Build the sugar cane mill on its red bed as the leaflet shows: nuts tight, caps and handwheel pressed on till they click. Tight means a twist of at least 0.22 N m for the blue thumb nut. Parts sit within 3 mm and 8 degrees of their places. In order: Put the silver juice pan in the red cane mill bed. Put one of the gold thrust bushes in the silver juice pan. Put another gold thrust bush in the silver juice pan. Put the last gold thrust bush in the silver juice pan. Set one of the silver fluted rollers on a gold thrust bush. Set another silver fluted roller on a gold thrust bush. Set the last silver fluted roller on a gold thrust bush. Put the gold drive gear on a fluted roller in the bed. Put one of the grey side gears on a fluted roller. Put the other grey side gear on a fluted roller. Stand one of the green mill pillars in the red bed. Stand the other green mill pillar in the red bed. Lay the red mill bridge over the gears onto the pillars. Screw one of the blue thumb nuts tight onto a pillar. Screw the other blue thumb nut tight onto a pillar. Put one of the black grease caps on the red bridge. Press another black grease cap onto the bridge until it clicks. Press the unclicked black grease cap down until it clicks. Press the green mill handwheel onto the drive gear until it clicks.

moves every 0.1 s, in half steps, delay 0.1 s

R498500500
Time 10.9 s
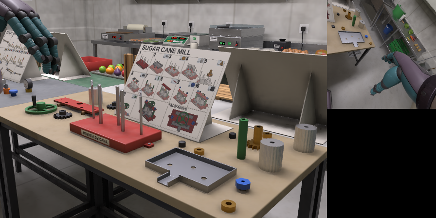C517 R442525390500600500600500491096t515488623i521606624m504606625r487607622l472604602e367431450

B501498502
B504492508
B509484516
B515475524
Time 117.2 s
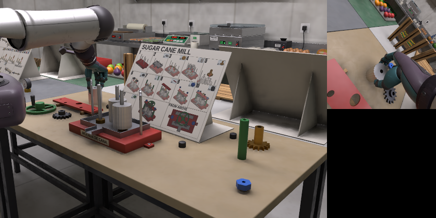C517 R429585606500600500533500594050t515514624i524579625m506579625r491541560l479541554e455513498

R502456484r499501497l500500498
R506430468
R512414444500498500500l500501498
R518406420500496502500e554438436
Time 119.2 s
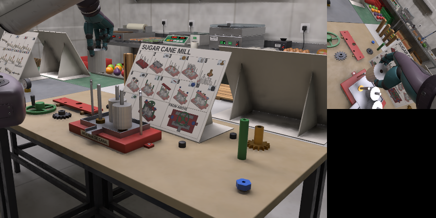C517 R449535523500600500524500597049t515514624i524579625m505579625r490542556l478542551e477482412

R512538444
R506542472
R500532488500498500500
hold
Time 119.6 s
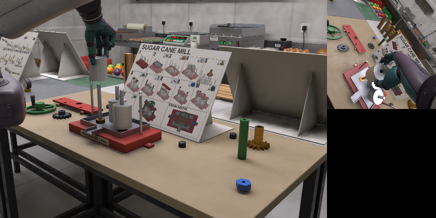C517 R451542516500600500523500597049t515514624i524579625m505579625r490542556l478542551e476486405

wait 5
R498496500
hold
hold
R500498498
R500502498
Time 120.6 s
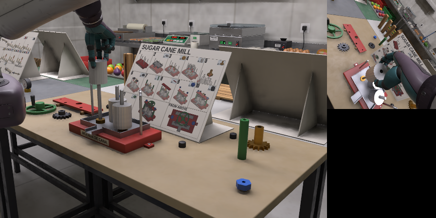C517 R451543516500600500523500597049t515514624i524579625m505579625r490542556l478542551e477486405

R500508498
R498516498
R498524498e506514504
R498532498e508518506
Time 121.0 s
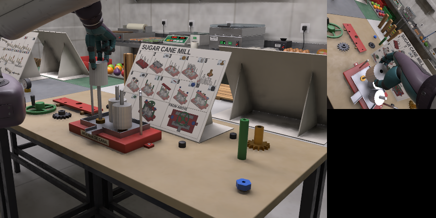C517 R451545516500600500523500597050t514514624i524579625m505578625r490542556l478542551e477487405

R498546498e510524508
R498560498e512528510
R498570498t501524495m501488497r500501499e512530512
R498574500e514534514
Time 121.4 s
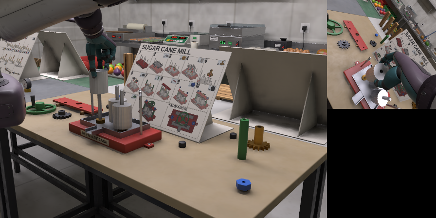C517 R451554516500600500523500597049t514514624i524579625m505578625r490542556l478542551e479491406

R498574500e514538514
R498568500e514542514
R498558498
R498544498
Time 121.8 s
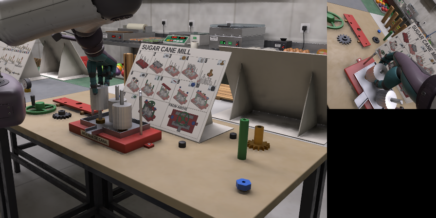C517 R451566516500600500523500597050t514513624i524578625m506578625r490543556l478542551e481498408

R498532498
R498524500t502518497i498491499m500491498
R498514498t501506500i499497500m500497500
R498508498t500499500i500501500m500501500
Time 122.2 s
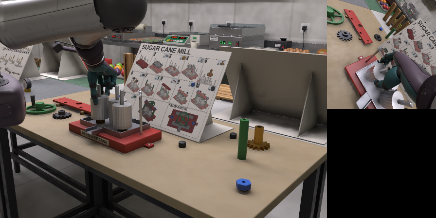C517 R451573516500600500523500597050t514513624i524578625m506578625r490543556l478542551e482501409

Rt500497500i500503500m500503500
Rt500496500i500505500m500505500
Rt501492500i500510500m500510500r500498504l501498502
Rt501494500i500507500m500508500r500499504l500499503
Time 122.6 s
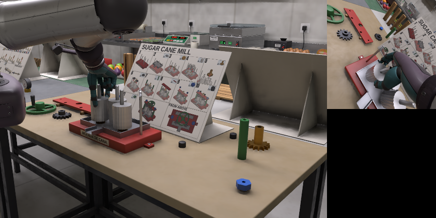C517 R451573516500600500523500597058t514509624i524582625m506582625r490543556l478542551e482502409

Rt501497500r500498507l501498506
Rm500501500
R498488500r500500504l500500503
R500472500r500500502l500500502
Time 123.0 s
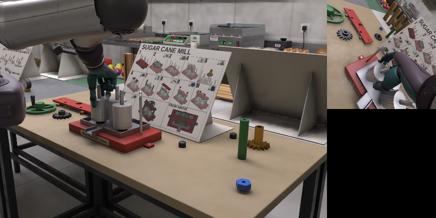C517 R451573516500600500523500597069t515505624i524588625m506589625r490540563l479539557e482502409

R504448498r500500502l500500502
R514422496e482452478
R532408490500506500500r500500502e476448466
R556406484500512500500e472454456
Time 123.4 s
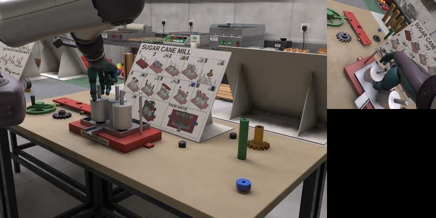C517 R452564516500600500523500597069t515505624i524588625m506589625r490541565l479540559e480494406

R582424478500522500500t500512500i500487500m500488500e472466450
R604450474500532500500e476480452
R620476470500538500500t500512500i500488500m500488500e480494458
R628496468500540500500t500503500m500495500e486502464
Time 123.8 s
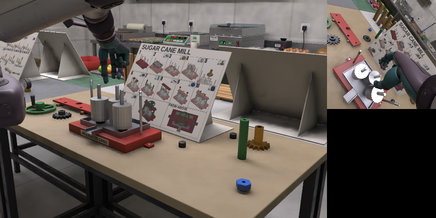C517 R467553512500600500536500593048t515515624i524577625m506578625r490541566l479540559e475490398

R630508466500538500500t500502500m500497500e490508472
R630512466500536500500t500499500m500499500e494512478
R630512466500536498500t501505499i499497499m500497499r500500499e496510486
R630512468500536498500t500503500i499500500m500499500e500510494
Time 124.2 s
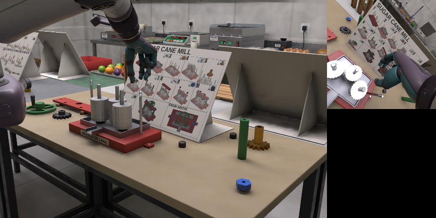C517 R489554507499600500556500583042t515517624i524574625m506574625r490541566l479540559e474492394

R630512468500536498500t500507499i499497499m500497499e504512502
R630514468500536498500t500500501i500502501m500501501e506510506
R630514468500536498500t500499500e510514512
R630514468500536498500r500500501e512514518
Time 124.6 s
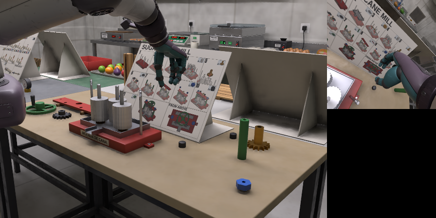C517 R511556501500600500572500570036t515522624i523573625m506573625r490541566l479540559e475494394

R630512468500536500500e516518524
R630512466500536500500e516514528
R630512468500536498500e520518536
R630512468500536498500e520520538
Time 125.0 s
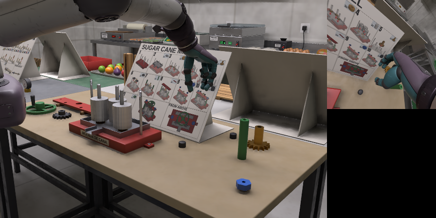C517 R534558496499600500585501553039t515520624i523574626m506574626r490541566l479540559e478496398

R628514470500536498500e522524546
R628518468500536498500e524528552
R622530470500536498500e524534558
R614546472500536498500e526540566
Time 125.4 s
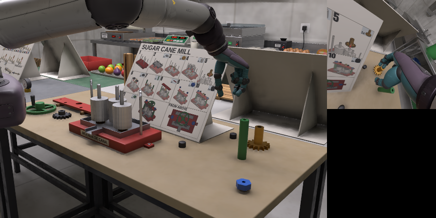C517 R556561490499600500594501534039t515520624i523574626m506574626r490541566l479540559e482501406

R592560478500530498500e522546560
R566568484500520498500
R538564490
R518552496
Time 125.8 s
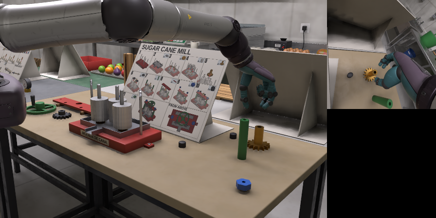C517 R571572487499600500598501519039t515520624i523574626m506574626r490541566l479540559e485508415

R504534498
R498518500
hold
R498500500
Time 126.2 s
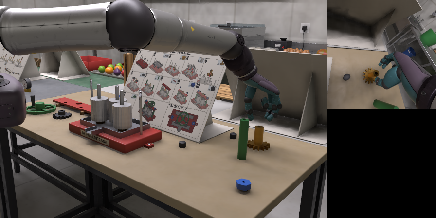C517 R573578486500600500598500518039t515520624i523574626m506574626r490541566l479540559e485510415

hold
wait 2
R498518500
R496538500e502524504
R496550500e500532502
